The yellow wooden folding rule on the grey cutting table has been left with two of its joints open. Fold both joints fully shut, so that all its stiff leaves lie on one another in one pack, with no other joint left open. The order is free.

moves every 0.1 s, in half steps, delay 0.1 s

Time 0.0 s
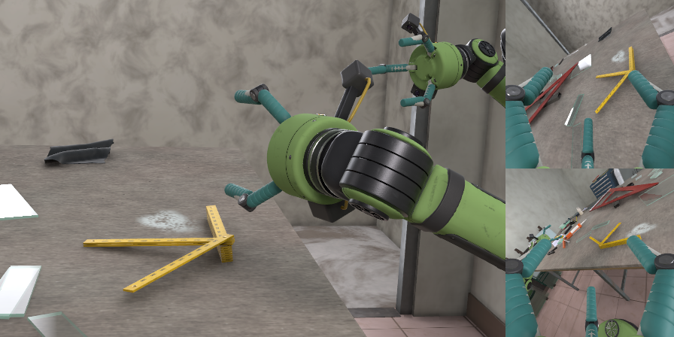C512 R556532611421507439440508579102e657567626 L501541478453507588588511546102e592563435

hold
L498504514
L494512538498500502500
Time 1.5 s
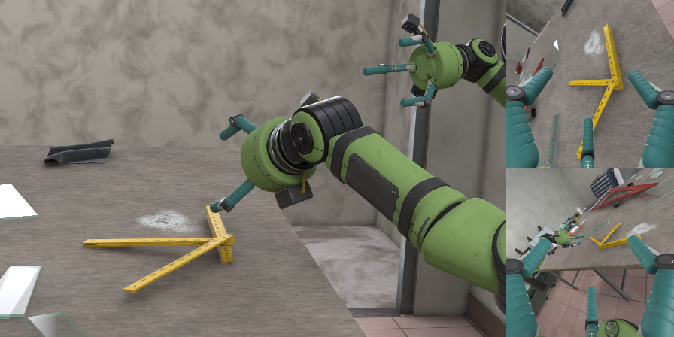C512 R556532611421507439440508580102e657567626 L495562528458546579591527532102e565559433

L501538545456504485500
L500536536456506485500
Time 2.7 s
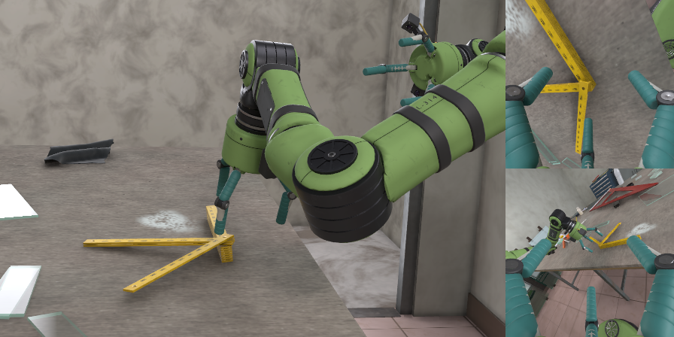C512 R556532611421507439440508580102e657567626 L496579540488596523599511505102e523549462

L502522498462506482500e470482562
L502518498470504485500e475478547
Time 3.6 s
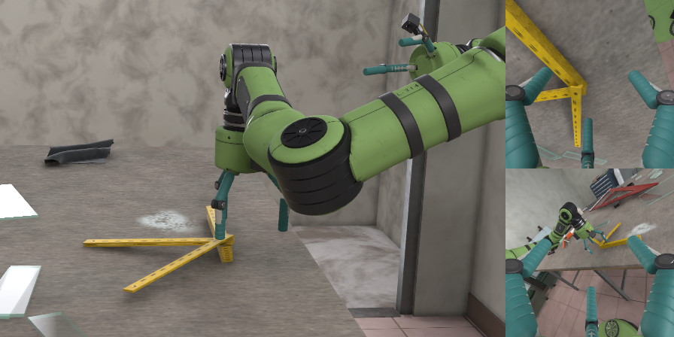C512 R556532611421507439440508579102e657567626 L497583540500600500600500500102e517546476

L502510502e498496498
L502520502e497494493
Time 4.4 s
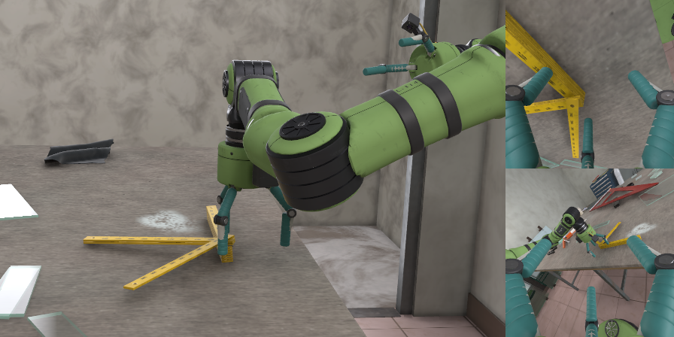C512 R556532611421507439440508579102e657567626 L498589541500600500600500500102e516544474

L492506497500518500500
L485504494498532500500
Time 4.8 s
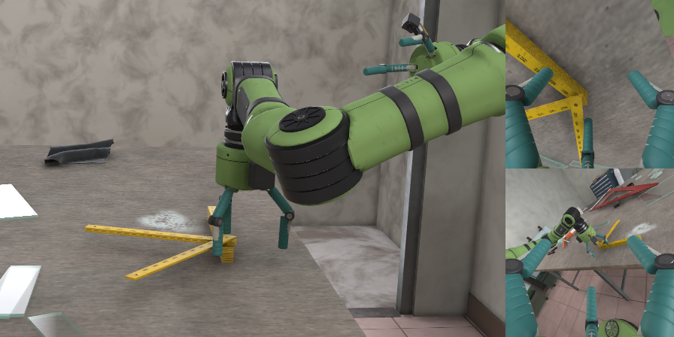C512 R557532611421507439440508579102e657567626 L497589540499600501599501489102e516542473

L477504492498548500500
L477504494498548500500
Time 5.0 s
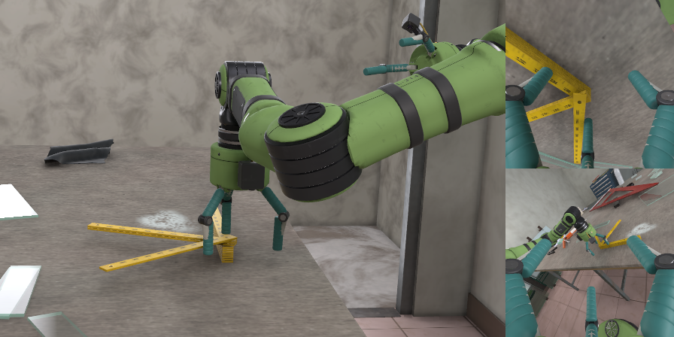C512 R557532611421507439440508579102e657567626 L495589539500600501597500475102e515541473

L476504496498548500500
L476504498498548500500
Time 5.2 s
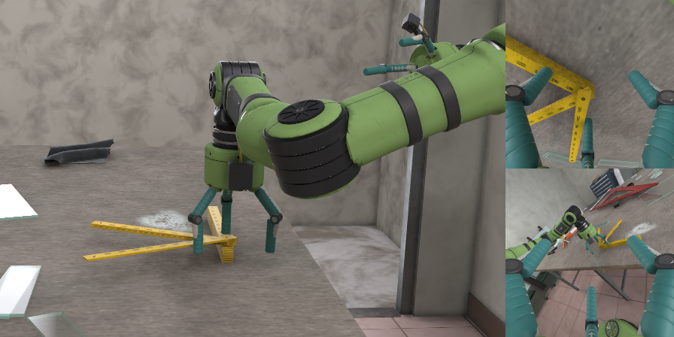C512 R557532611421507439440508579102e657567626 L493589539500600501593501462102e515541472

L476504500498548500500
L477504503498548500500
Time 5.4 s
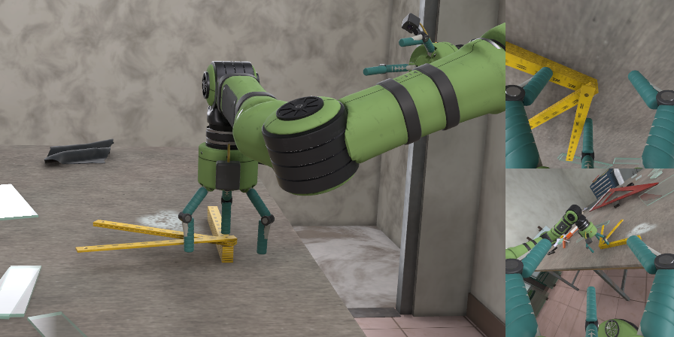C512 R557532611421507439440508579102e657567626 L491589539500600501586501449102e515540473

L477504505498550500500
L479504505498550500500
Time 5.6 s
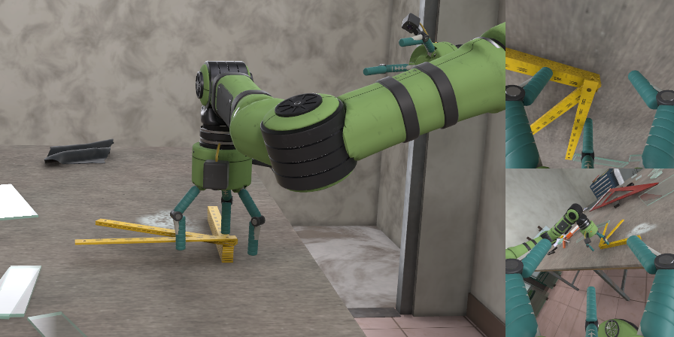C512 R557532611421507439440508579102e657567626 L489589539500600501578500438102e514539473

L479504507498548502500
L478504509498548502500
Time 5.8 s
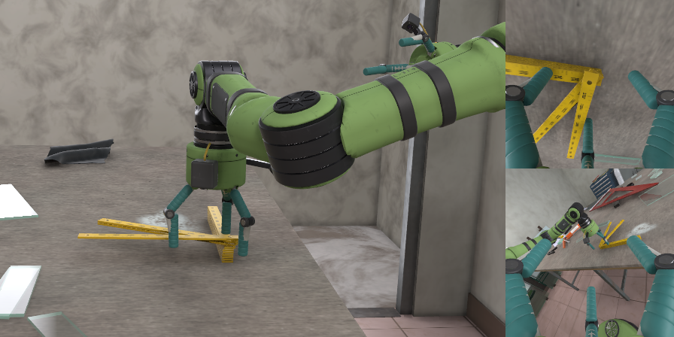C512 R557532611421507439440508579102e657567626 L487589539501600501568500427102e514538474

L478504509498548502500
L478504511498548500500
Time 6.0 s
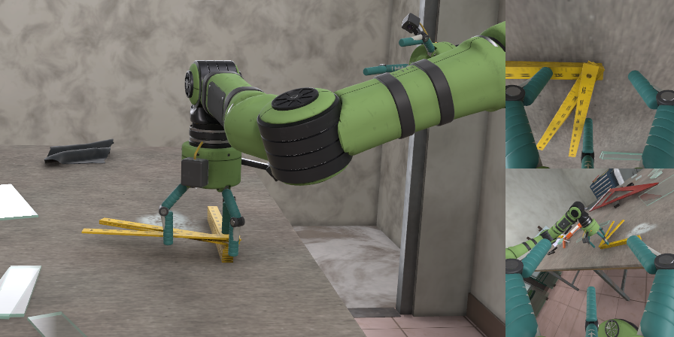C512 R557532611421507439440508579102e657567626 L485589540500600501558501418102e513538475

L480504513498548500500
L479504515498548502500
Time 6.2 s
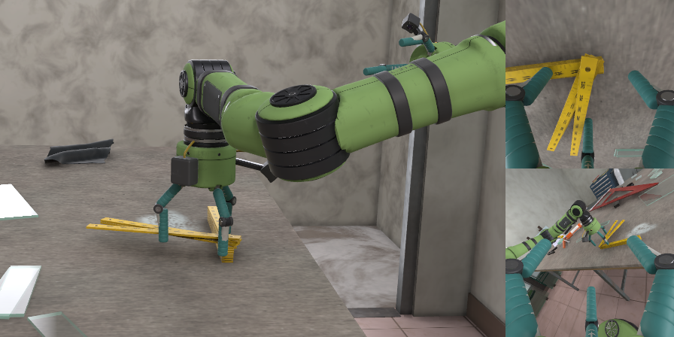C512 R557532611421507439440508579102e657567626 L483589541501600501546500411102e513537477

L481504515498548502500
L483504518498548502500
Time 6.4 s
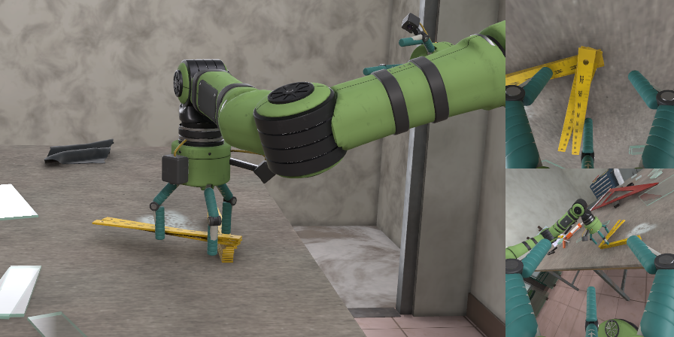C512 R557532611421507439440508579102e657567626 L481589542501600501533500406102e512537479

L485504518498548502500
L487504518500548502500
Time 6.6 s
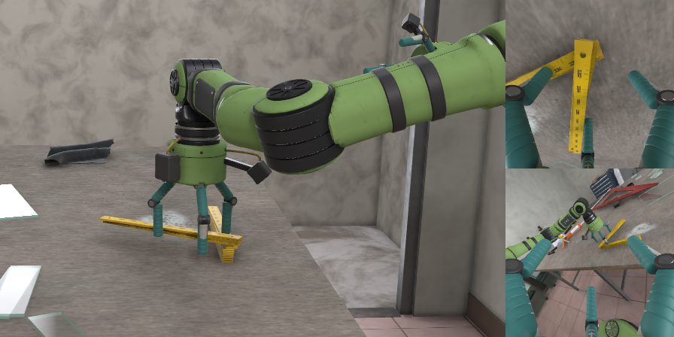C512 R557532611421507439440508580102e657567626 L480589544501600500519500402102e512536481

L487504520500548502500
L489506521500548502500
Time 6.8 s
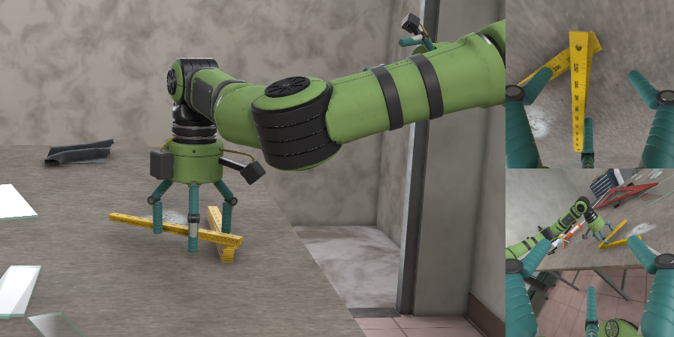C512 R556532611421507439440508579102e657567626 L479589545500600501505501400102e511536483

L491504521498550502500
L492504523498550502500
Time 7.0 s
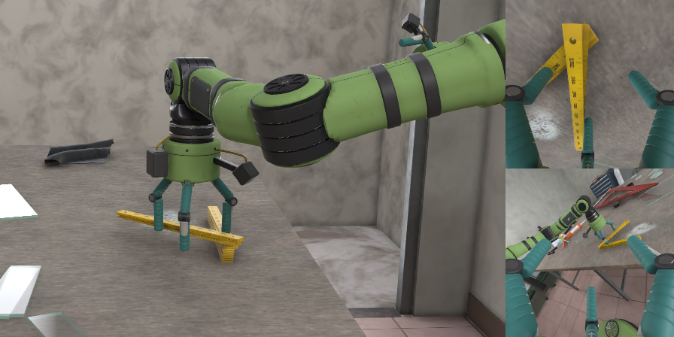C512 R557532611421507439440508579102e657567626 L478589547500600501491501400102e511535485

L495504521498548502500
L494504523500548502500
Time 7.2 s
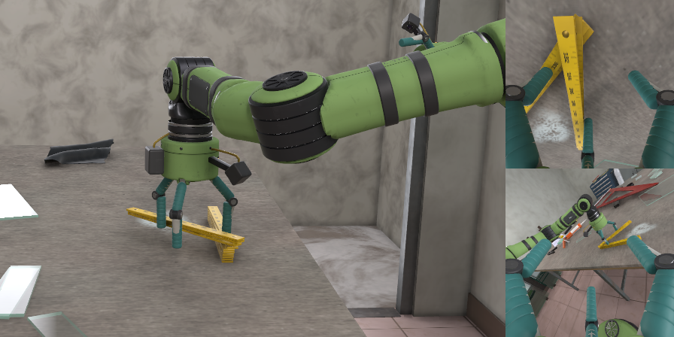C512 R557532611421507439440508580102e657567626 L477589549500600500480500402102e511535487

L497504522500548500500
L499504522500548500500
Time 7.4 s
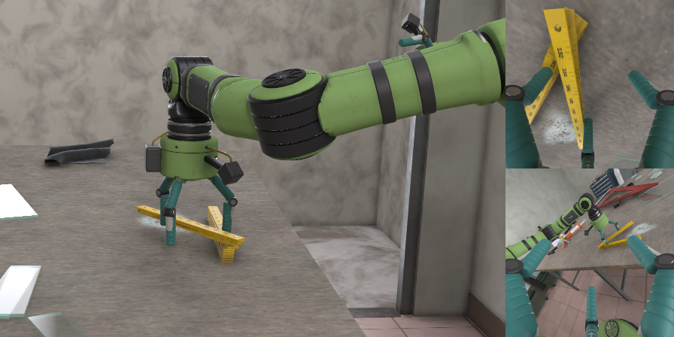C512 R557532611421507439440508579102e657567626 L477589551500600500464500407102e510534489

L501504522500548502500
L502504525500548502500
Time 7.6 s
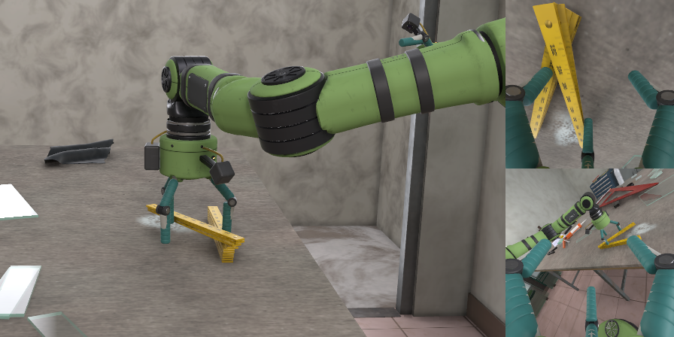C512 R557532611421507439440508579102e657567626 L477589553501600500451501413102e510534491

L502504525500548502500
L505504523500544502500
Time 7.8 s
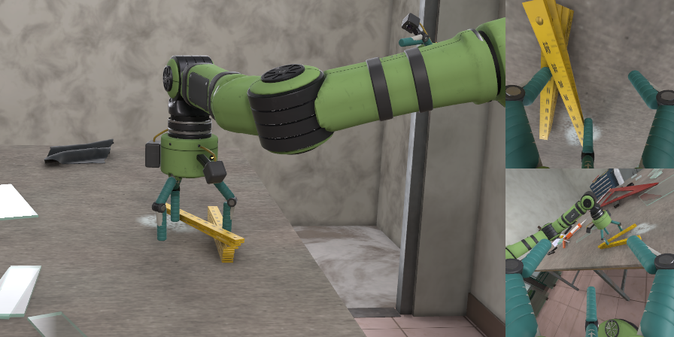C512 R557532611421507439440508579102e657567626 L477589555501600500439500421102e510533493

L503504519500536502500
L502504512500524502500
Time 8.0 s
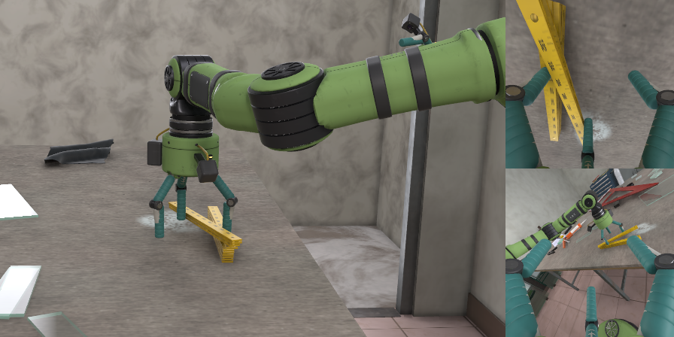C512 R557532611421507439440508579102e657567626 L477589557500600500429500429102e510533495

hold
hold
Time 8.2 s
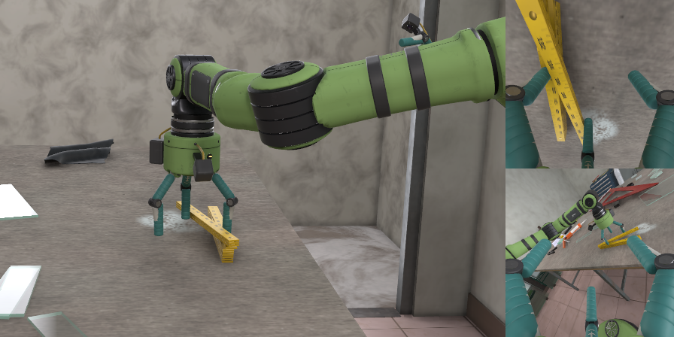C512 R557532611421507439440508579102e657567626 L477589558500600499425500434102e510533496

L500504500502502500500
hold
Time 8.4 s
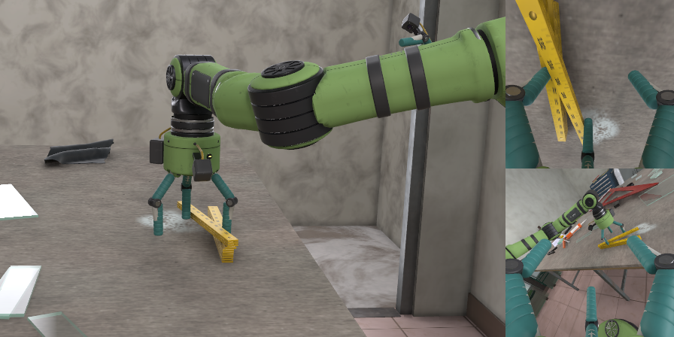C512 R557532611421507439440508579102e657567626 L477589558500600499424500435102e510532497

hold
L500504500500500502500
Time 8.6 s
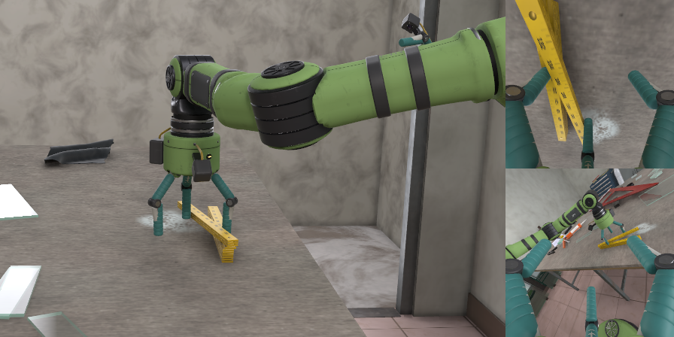C512 R557532611421507439440508579102e657567626 L477589558501600500424501435102e510533496

L500500498500492502500
L501494496500482502500
L506492499500470500500
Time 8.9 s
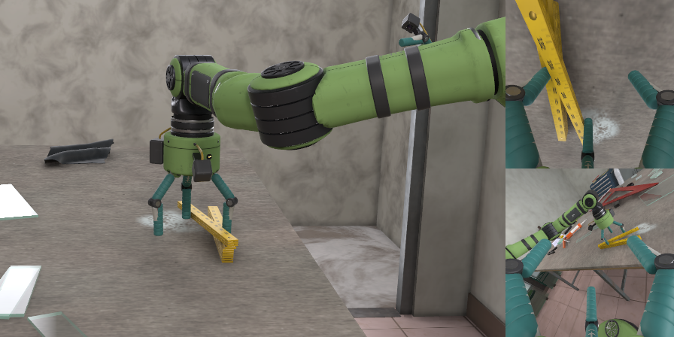C512 R557532611421507439440508579102e657567626 L478589558500600500425500434102e510533496

L512490504500462500500
L517496511500456500500
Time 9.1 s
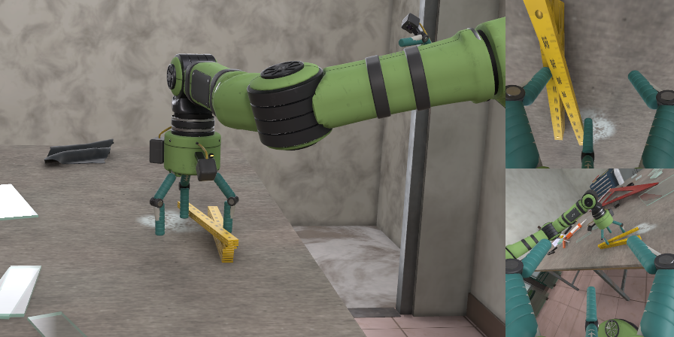C512 R556532611421507439440508579102e657567626 L478589558500600500430500429102e510532496

L516504515500454500500
L510516514500454500500
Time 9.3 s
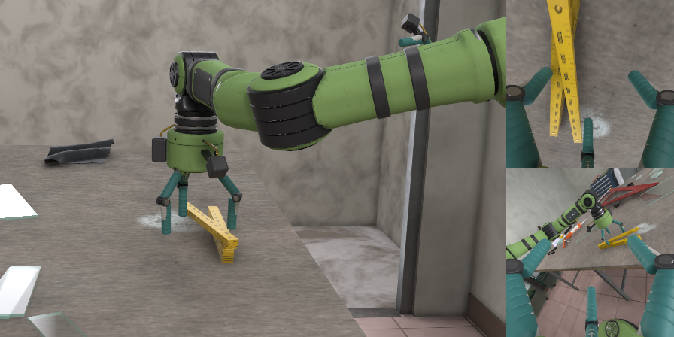C512 R556532611421507439440508579102e657567626 L479588558500600500440500420102e510533496

L504522511500458500500
L507518507500470500500e507518505
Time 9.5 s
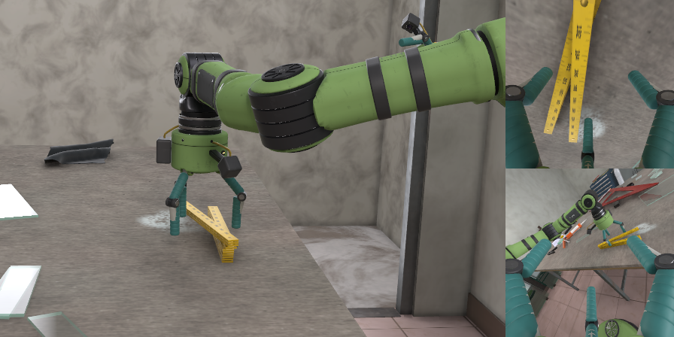C512 R556532611421507439440508579102e657567626 L480589560500600500452500412102e510534497

L513510506500486500474
L524504504500496500500
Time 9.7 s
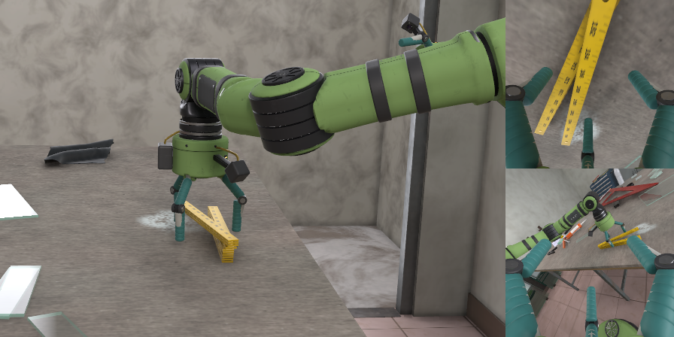C512 R556532611421507439440508579102e657567626 L480591560500600500462500408102e511535497

L528500504500500500460
L528500502500500500465
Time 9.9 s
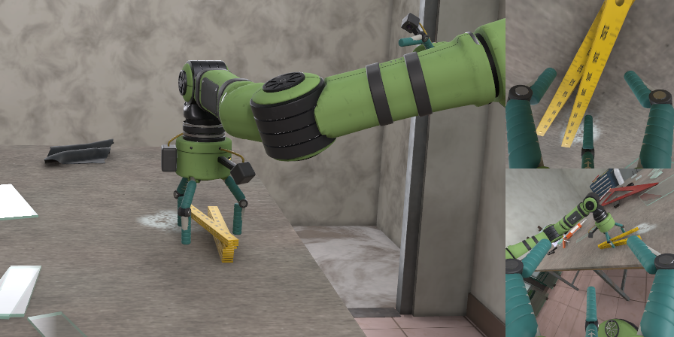C512 R556532611421507439440508579102e657567626 L482591561500600500464500407085e511536497

L526500504
L518502503
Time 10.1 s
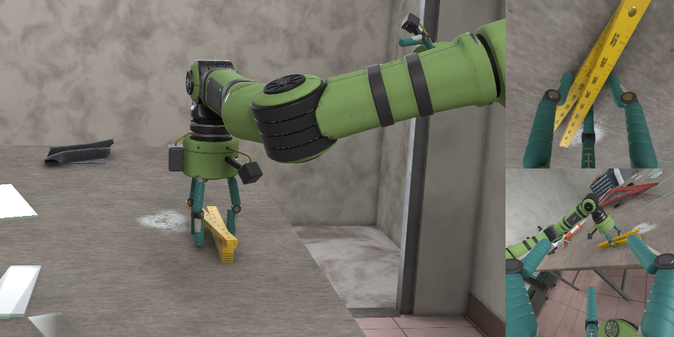C512 R556532611421507439440508579102e657567626 L484591561500600500464500407054e511537497

hold
hold
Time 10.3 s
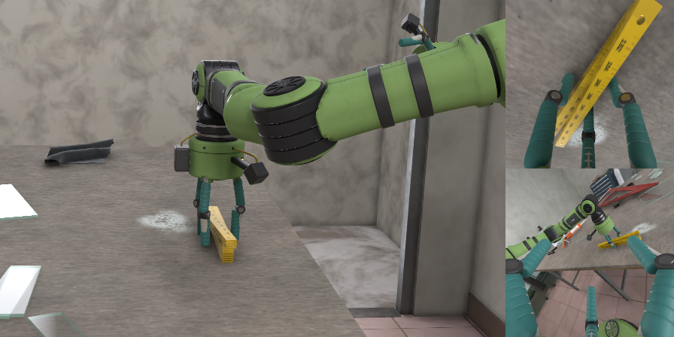C512 R556532611421507439440508579102e657567626 L487591561500600500464500407050e512537496

L500500500500500500462
hold
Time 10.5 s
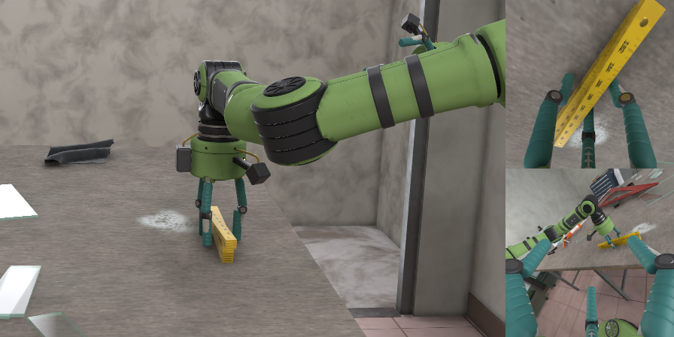C512 R556532611421507439440508579102e657567626 L487591561500600500464500407050e512537496

hold
hold
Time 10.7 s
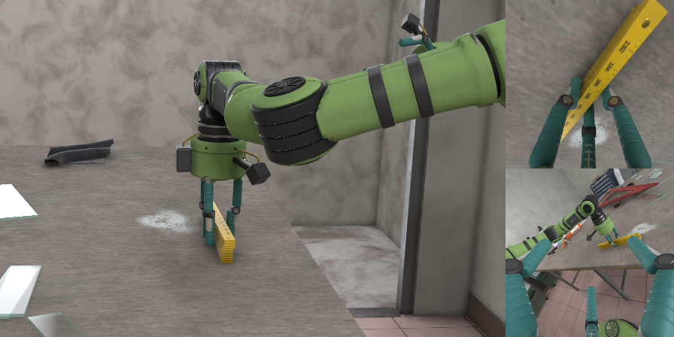C512 R556532611421507439440508579102e657567626 L487591561500600500464500407025e512537496

hold
hold
L500500500500500500527
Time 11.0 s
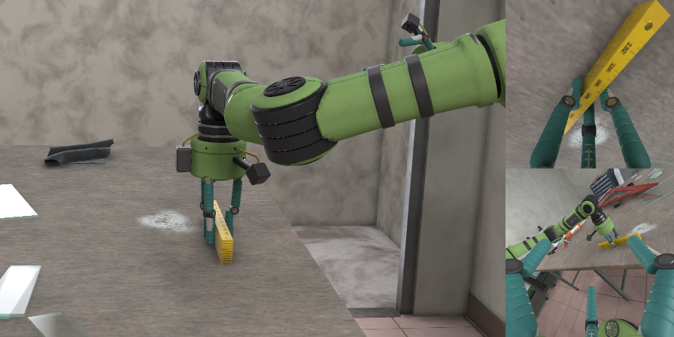C512 R556532611421507439440508579102e657567626 L487591561500600500464500407025e512537496

hold
hold
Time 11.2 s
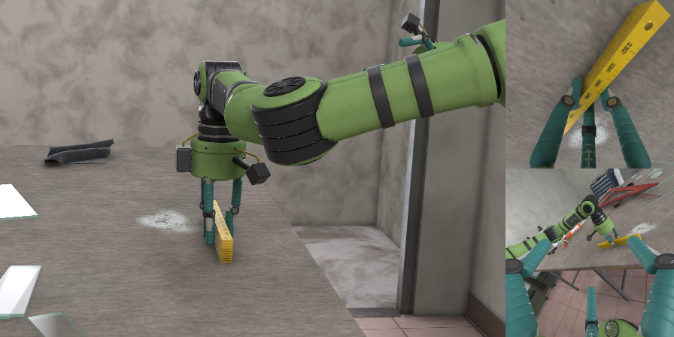C512 R556532611421507439440508579102e657567626 L487591561500600500464500407032e512537496

hold
hold
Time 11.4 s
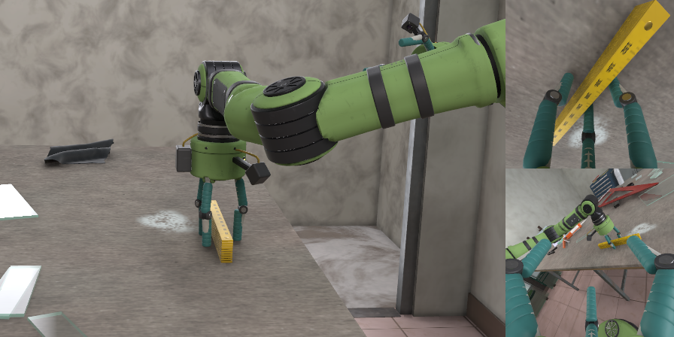C512 R556532611421507439440508579102e657567626 L487591561500600500464500407052e512537496

hold
L500492500
L500476500502500500500
L500456502509500505500
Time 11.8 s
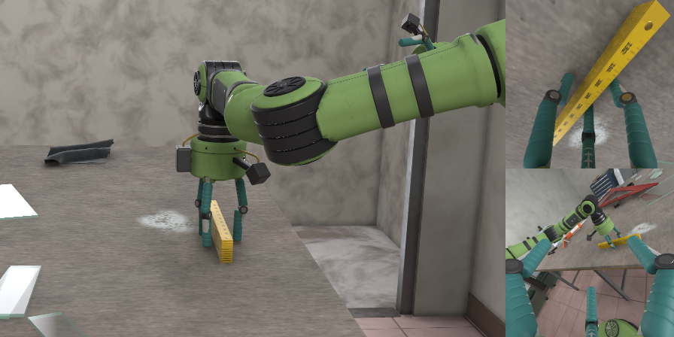C512 R556532611421507439440508579102e657567626 L487591561500600500464500407052e512537496

L498440502521500511500
L498434502532500517513
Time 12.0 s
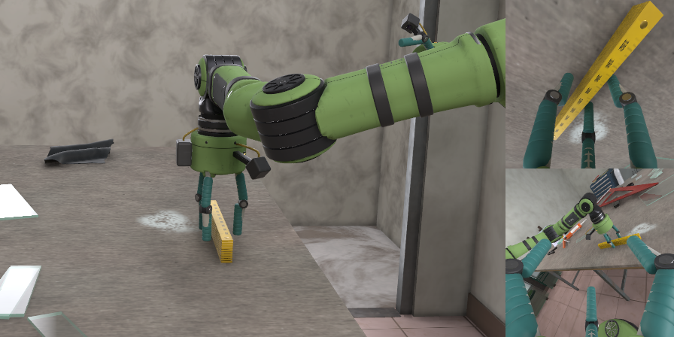C512 R556532611421507439440508579102e657567626 L487588562499600501464501407052e511536495

L498432502539500520500
L500438500541500521532
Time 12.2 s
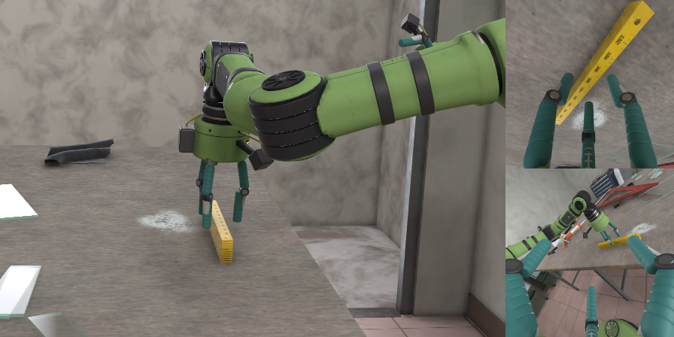C512 R556533611421507439440508579102e657567626 L487582562494599510463507407052e510535490

L500440498541500521500
L500444498541500521500
